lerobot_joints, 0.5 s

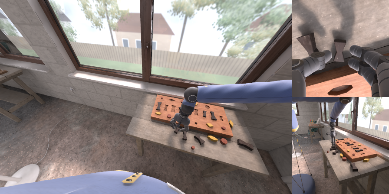R joints 90 33 -114 122 -70 -13 109, 575 -115 53, 1 0 -100, 37 93 0, 35, tips 0 -29 177, 15 28 178, -15 28 178. Torso joints 714. Base. Camera 134 19 792, 68 21 -71, 29 -96 0
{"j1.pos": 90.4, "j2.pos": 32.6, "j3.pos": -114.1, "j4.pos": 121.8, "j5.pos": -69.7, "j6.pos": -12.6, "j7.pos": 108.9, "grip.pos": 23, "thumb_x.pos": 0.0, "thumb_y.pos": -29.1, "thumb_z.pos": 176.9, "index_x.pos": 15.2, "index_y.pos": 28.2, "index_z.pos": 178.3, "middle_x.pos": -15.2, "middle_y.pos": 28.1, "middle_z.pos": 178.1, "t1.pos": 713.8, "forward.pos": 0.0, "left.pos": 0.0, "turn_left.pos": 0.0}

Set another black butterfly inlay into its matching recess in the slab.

{"j1.pos": 88.4, "j2.pos": 32.1, "j3.pos": -114.6, "j4.pos": 120.2, "j5.pos": -68.7, "j6.pos": -14.3, "j7.pos": 107.7, "grip.pos": 10, "thumb_x.pos": 0.0, "thumb_y.pos": -17.5, "thumb_z.pos": 176.9, "index_x.pos": 15.2, "index_y.pos": 18.3, "index_z.pos": 178.3, "middle_x.pos": -15.2, "middle_y.pos": 18.6, "middle_z.pos": 178.1, "t1.pos": 713.8, "forward.pos": 0.0, "left.pos": 0.0, "turn_left.pos": 0.0}
